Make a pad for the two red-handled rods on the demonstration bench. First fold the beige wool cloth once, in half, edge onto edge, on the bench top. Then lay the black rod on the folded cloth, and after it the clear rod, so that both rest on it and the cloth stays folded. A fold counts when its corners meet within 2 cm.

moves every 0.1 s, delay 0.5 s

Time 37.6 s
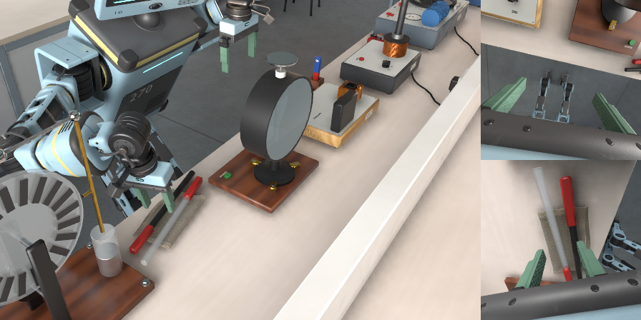C537 R455689454515598511406511533052e377662469 L501650557500600499441499419110e525615627

hold
R500500500
hold
hold
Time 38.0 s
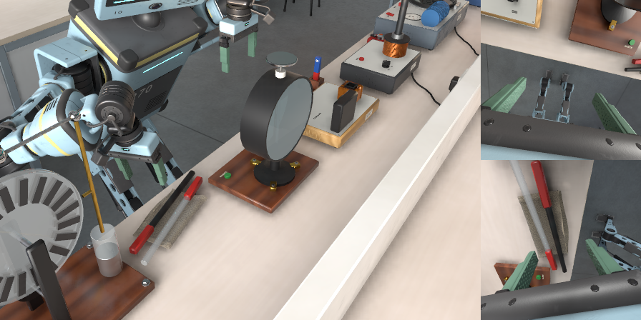C537 R447679466515598511406510533080e370660470 L501650557500600499441499419110e525615627

hold
hold
hold
hold
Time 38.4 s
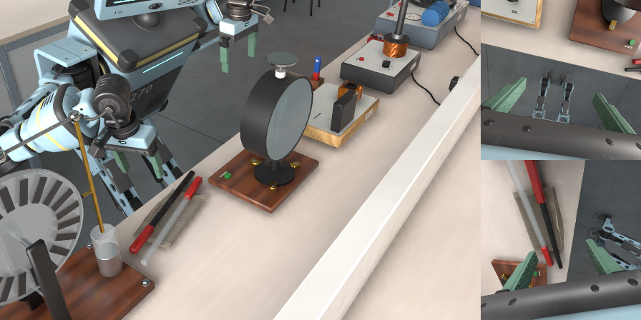C537 R445676469514598511406510533080e370659470 L501650557500600499441499419110e525615627

hold
hold
hold
hold
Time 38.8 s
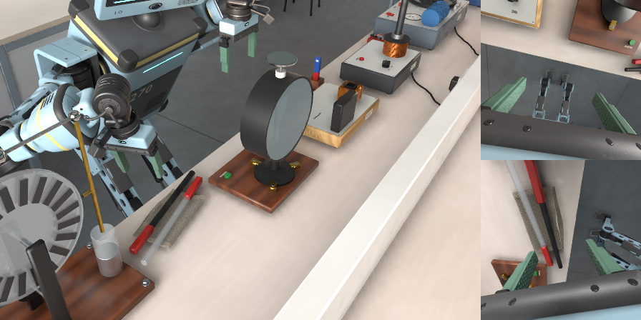C537 R445676469514598511406510533080e370659470 L501650557500600499441499419110e525615627

hold
hold
hold
hold
